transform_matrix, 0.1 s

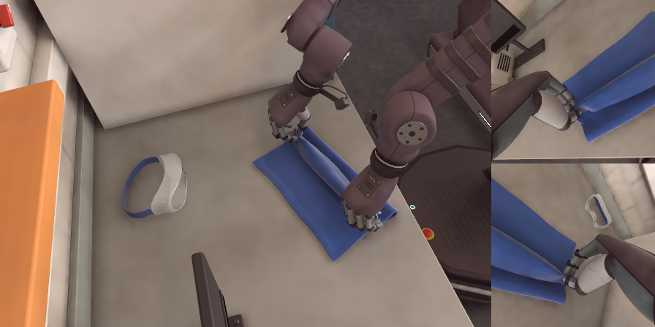R 663 67 51, -12 -24 -96, 98 15 -16, 0, tips 18 33 140, 23 47 142, 9 46 142, -13 43 136, -27 45 121. L 578 326 50, -24 -7 -97, -93 -28 25, 0, tips 18 -41 137, 16 -56 141, 3 -48 139, -12 -46 136, -27 -48 121. Camera 821 816 865, -2 -65 -76, -97 20 -14
right matrix: -0.180 0.977 -0.117 0.663 0.960 0.149 -0.239 0.067 -0.216 -0.155 -0.964 0.051; gripper: 0.000; thumb: 0.018 0.033 0.140; index: 0.023 0.047 0.142; middle: 0.009 0.046 0.142; ring: -0.013 0.043 0.136; little: -0.027 0.045 0.121
left matrix: 0.286 -0.929 -0.235 0.578 -0.958 -0.276 -0.073 0.326 0.003 0.246 -0.969 0.050; gripper: 0.000; thumb: 0.018 -0.041 0.137; index: 0.016 -0.056 0.141; middle: 0.003 -0.048 0.139; ring: -0.012 -0.046 0.136; little: -0.027 -0.048 0.121

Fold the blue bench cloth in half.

right matrix: -0.180 0.977 -0.116 0.673 0.960 0.149 -0.239 0.071 -0.216 -0.154 -0.964 0.042; thumb: 0.020 0.076 0.119; index: 0.017 0.021 0.128; middle: 0.005 0.031 0.134
left matrix: 0.287 -0.929 -0.235 0.587 -0.958 -0.277 -0.073 0.329 0.003 0.246 -0.969 0.040; thumb: 0.020 -0.073 0.120; index: 0.019 -0.031 0.129; middle: 0.004 -0.040 0.134; little: -0.027 -0.049 0.121
